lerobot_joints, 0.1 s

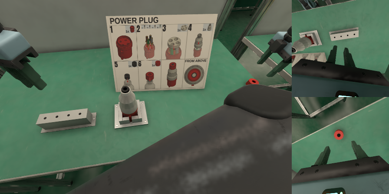R joints 115 107 -84 96 91 -95 -70, 291 -666 114, 0 0 -100, -86 51 0, 69. L joints 131 28 -84 96 104 -101 28, 490 110 230, 0 0 -100, 67 74 0, 22. Torso joints 410. Camera 176 -35 456, 52 -28 -81, -48 -88 0
{"right_j1.pos": 115.4, "right_j2.pos": 106.5, "right_j3.pos": -84.2, "right_j4.pos": 95.6, "right_j5.pos": 91.0, "right_j6.pos": -95.0, "right_j7.pos": -70.3, "right_grip.pos": 62, "left_j1.pos": 130.6, "left_j2.pos": 28.1, "left_j3.pos": -83.6, "left_j4.pos": 96.1, "left_j5.pos": 104.0, "left_j6.pos": -101.2, "left_j7.pos": 28.3, "left_grip.pos": 20, "t1.pos": 409.6}

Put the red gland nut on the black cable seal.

{"right_j1.pos": 113.9, "right_j2.pos": 107.1, "right_j3.pos": -87.2, "right_j4.pos": 94.4, "right_j5.pos": 90.8, "right_j6.pos": -90.0, "right_j7.pos": -72.9, "right_grip.pos": 62, "left_j1.pos": 130.6, "left_j2.pos": 28.1, "left_j3.pos": -83.6, "left_j4.pos": 96.1, "left_j5.pos": 104.0, "left_j6.pos": -101.2, "left_j7.pos": 28.3, "left_grip.pos": 20, "t1.pos": 409.6}
